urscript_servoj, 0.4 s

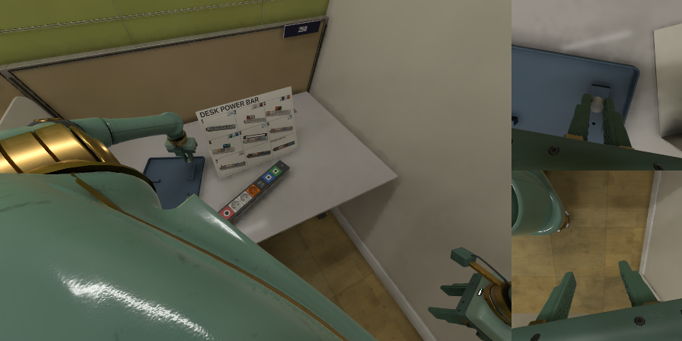R joints 36 67 -52 122 96 -104 7, 346 -319 923, 0 0 -100, 96 -26 0, 58. L joints -6 70 -16 81 92 -73 53, 303 577 808, 0 1 -100, 58 -81 -1, 17. Torso joints 398. Base. Head 37 56. Camera 103 44 1423, 45 34 -83, 60 -80 0
servoj([0.6271, 1.1618, -0.9063, 2.1345, 1.6830, -1.8210, 0.1263]) # right
rq_move(121) # right
servoj([-0.1041, 1.2163, -0.2706, 1.4164, 1.5997, -1.2739, 0.9226]) # left
rq_move(217) # left
set_torso([0.398])
set_base([0.000, 0.000, 0.0000])
set_head([0.6496, 0.9703])

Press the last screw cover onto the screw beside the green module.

servoj([0.6263, 1.1610, -0.9065, 2.1336, 1.6817, -1.8206, 0.1258]) # right
servoj([-0.4253, 1.3584, -0.2101, 1.8082, 1.4580, -1.1050, 0.8880]) # left
rq_move(255) # left
set_base([0.000, 0.000, -0.0002])
